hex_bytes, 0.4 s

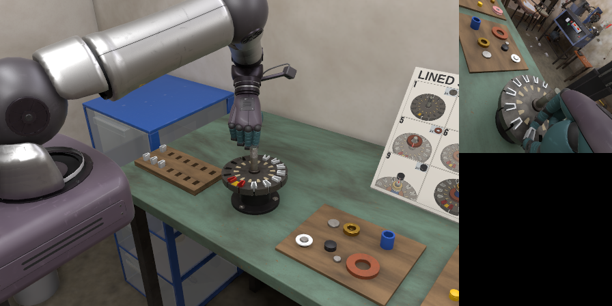R 31 495 889, -1 100 -2, -8 -2 -100, 6, tips 16 31 124, 16 60 125, 7 45 63, -10 43 56, -22 42 51. Base. Camera 592, -3 48 87, 100 6 0

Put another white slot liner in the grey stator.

7C17E37687FA802753D087F87628117F78A68128007F38358017DD8298027ED826800800800
